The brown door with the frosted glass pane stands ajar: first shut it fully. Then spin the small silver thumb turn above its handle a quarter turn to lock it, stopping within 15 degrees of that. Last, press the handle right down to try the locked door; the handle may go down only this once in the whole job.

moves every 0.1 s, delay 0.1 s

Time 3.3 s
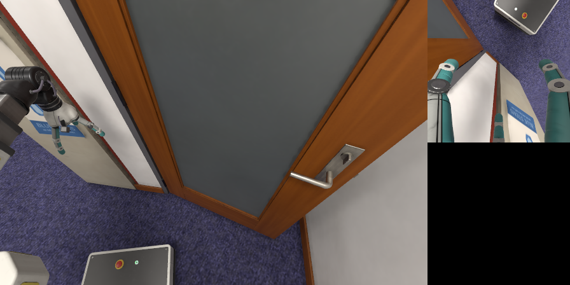C553 R368639365500600500401500489142t500418647i571541647m429541647e370578340

hold
R506500499500500498500t500504500i497498500m503498500
R515500498500500495500t500507500i494497500m506497500
R527499497500500492500t500510500i492495500m508495500
R538498495500500489500t500510500i491495500m509495500
R546497492500500487500t500508500i491495500m509495500
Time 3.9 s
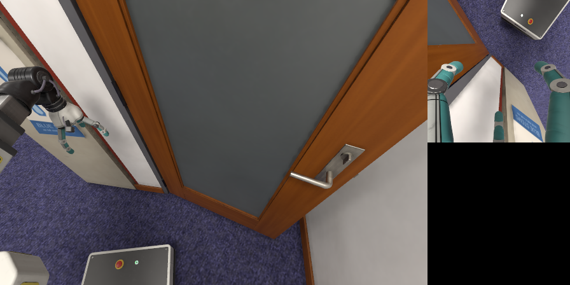C553 R377639365509600500401508489129t500428647i563536647m437536647e372578340

R549495490500500486500t500506500i491495500m509495500
R550494488500501486500t500505500i491495500m509495500
R550493488501502487500t500506500i491495500m509495500
R550492487502503488500t500507500i491495500m509495500
R550491486502505488500t500507500i491494500m509494500
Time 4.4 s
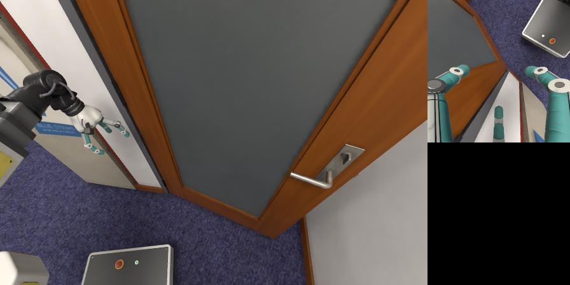C553 R405636359532595501406532491101t500438647i549529647m451529647e382578334

R550491486502506488500t500508500i491494500m509494500
R549491486503506489500t500508500i490494500m510494500
R549491485504507490500t500508500i490494500m510494500
R549491484504508491500t500508500i490494500m510494500
R550492484505508492500t500508500i490494500m510494500
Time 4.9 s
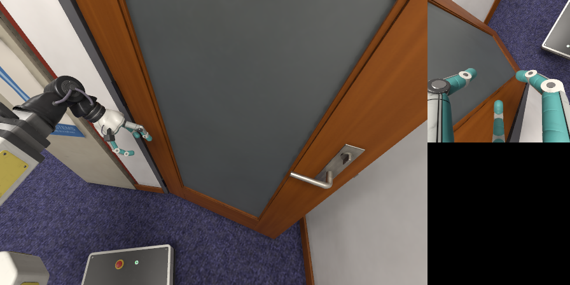C553 R433631351549587501413549505070t500451647i535520647m465520647e396578327

R550492484506509493500t500509499i490494499m510494499
R550494483507509495500t500510500i494497500m506497500
R550496483509509497500t500511500i495497500m505497500
R550498483511509499500t500511500i496498500m504498500
R550499483512508500500t500511500
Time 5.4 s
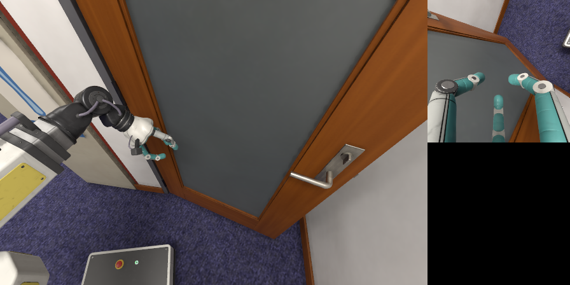C553 R461628342557582504420554526043t500466647i524513647m476513647e413578318

R550499482514508501500t500508497i487493495m513493495
R550499482515508502500t500501500i499500500m501500500
R549499481516508503500t500501501
R549499482516507504500
R548498482516506504500
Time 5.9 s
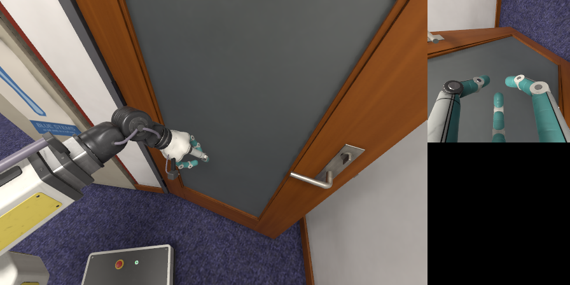C553 R489628333554582518424539551031t500474647i520511646m480511646e436578305

R548497482516506504500
R547496481516506505500
R547496481516505506500
R548495482516504507500
R549494482516504508500
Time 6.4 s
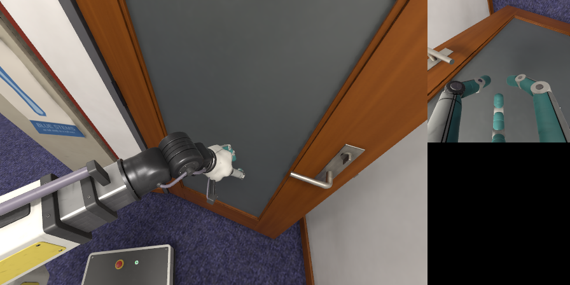C553 R515626324548579538427512567033t500475647i521512647m479512647e461578289

R549494482516503509500
R549494482514502509500
R551494482513501509500
R551494483512501509500
R551495484510500509500
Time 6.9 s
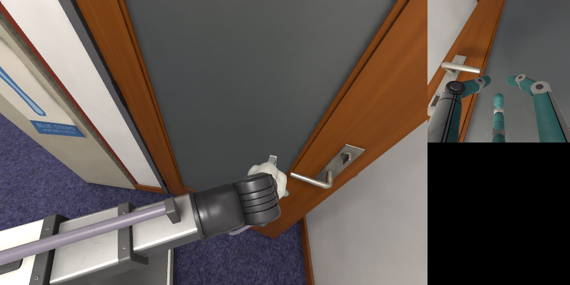C553 R542623315537573557430481569033t500475647i521512647m479512647e492578274

R551495486508499507500
R551496492506499505500
R548497499504499504500
R538498507502499503500
R525499513
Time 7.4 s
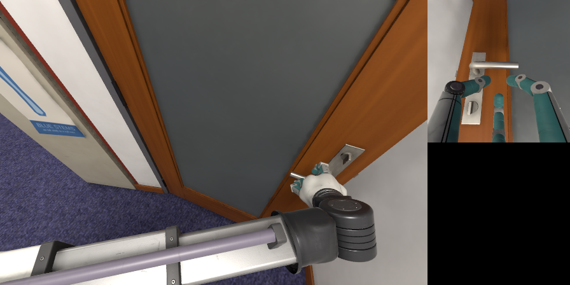C553 R569620311527570566433465565033t500475647i521512647m479512647e525578265

R512499512500500500500
R504499506
hold
hold
R500500502t500501500
R501500510t500503499i498499499m502499499
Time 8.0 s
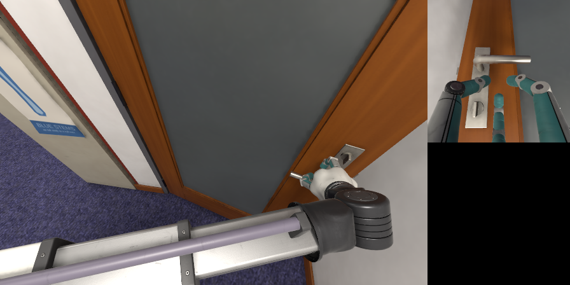C553 R574620315527570567433464564033t500475647i521512647m479512647e533578268

R502500517500499500500t500508497i491494496m509494496
R503500520t500502499i499499499m501499499
R504500519500499500500t500506498i493496497m507496497
R504500517500498500500t500497501i503502502m497502502
R505499515
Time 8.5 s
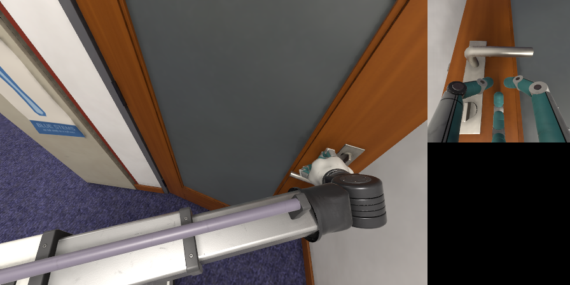C553 R575620323526570567432464564022t500481645i516509644m484509644e535578276

R506499514
R507500515500499500500
R509501519m493503503
R510501522500499500500m492503503
R510501524500498500500m491503503
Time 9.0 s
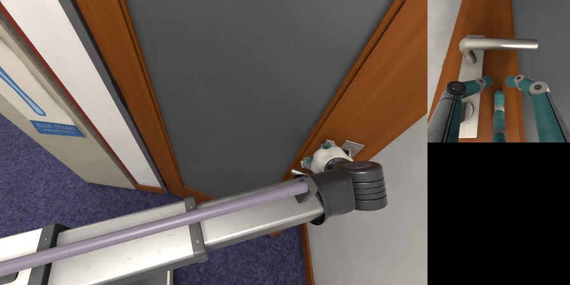C553 R578620330524569568430464562024t500478646i519511646m486509645e539578282

R511500526m491503503
R511500527500498500500m492503502
R510500527m492503502
R510500527500499500500
R508500527500498500500
